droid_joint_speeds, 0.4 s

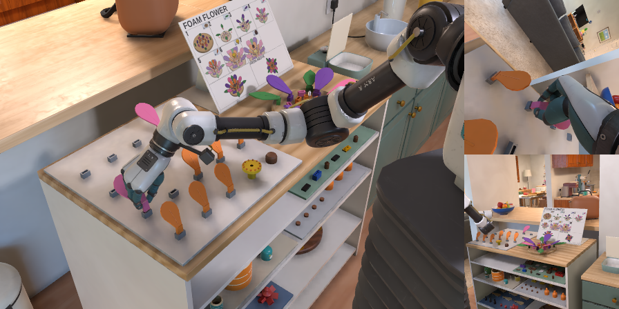R joints 14 35 89 42 -64 -37, 519 -438 53, 14 -24 -96, 86 50 0, 4, tips 15 32 124, 16 59 126, 7 44 65, -10 41 57, -21 40 52. Torso joints 397. Base. Camera 591 391 774, -26 -76 -59, -94 34 -2

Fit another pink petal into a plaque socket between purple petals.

[0.03, 0.07, 0.12, 0.03, -0.12, 0.10, 1.00, 0.000, 0.000, 0.000, 0.000, 0.000, 0.000, 0.000, 0.003, -0.004, -0.002, 0.006, -0.003, -0.001, 0.002, -0.002, 0.000, 0.000, 0.000, 0.000]
